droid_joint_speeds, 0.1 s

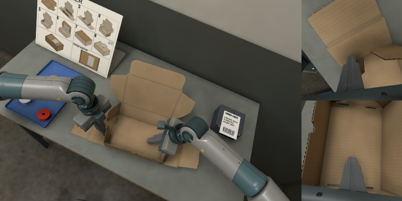R joints 68 57 -80 114 -92 64 -30, 539 -213 18, 5 42 -90, 99 -12 0, 0. L joints 73 22 -82 105 -97 84 -34, 524 -14 35, -9 -22 -97, 91 -42 1, 0. Torso joints 657. Camera 266 -156 806, 51 -2 -86, 20 -97 14

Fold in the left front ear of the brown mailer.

[0.00, 0.00, 0.00, 0.00, 0.00, 0.00, 0.00, 1.00, 0.00, -0.16, -0.01, -0.05, 0.01, -0.05, -0.29, 1.00, 0.001]
